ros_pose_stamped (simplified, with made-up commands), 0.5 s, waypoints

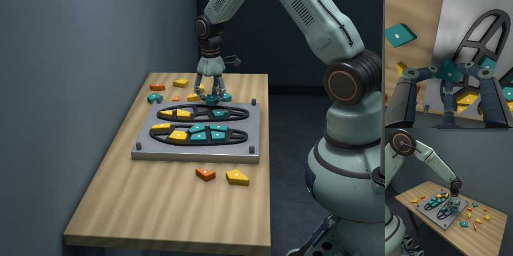R 379 -317 72, -1 0 -100, 24 97 0, 33, tips 0 -23 145, 22 13 145, -21 12 146. Base. Camera 235 1233 784, 12 -87 -47, -99 -12 -4
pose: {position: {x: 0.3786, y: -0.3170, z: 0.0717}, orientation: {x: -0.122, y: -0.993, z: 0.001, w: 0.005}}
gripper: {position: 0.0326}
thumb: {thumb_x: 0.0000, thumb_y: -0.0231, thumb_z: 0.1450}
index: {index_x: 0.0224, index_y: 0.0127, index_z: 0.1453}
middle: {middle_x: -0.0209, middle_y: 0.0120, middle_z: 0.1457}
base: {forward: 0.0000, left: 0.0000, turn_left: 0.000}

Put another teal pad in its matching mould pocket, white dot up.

pose: {position: {x: 0.4096, y: -0.2932, z: 0.0676}, orientation: {x: 0.023, y: -1.000, z: -0.001, w: 0.003}}
gripper: {position: 0.0177}
thumb: {thumb_x: 0.0000, thumb_y: 0.0040, thumb_z: 0.1301}
index: {index_x: -0.0117, index_y: -0.0064, index_z: 0.1218}
middle: {middle_x: 0.0140, middle_y: -0.0081, middle_z: 0.1203}
base: {forward: -0.0001, left: 0.0000, turn_left: 0.000}
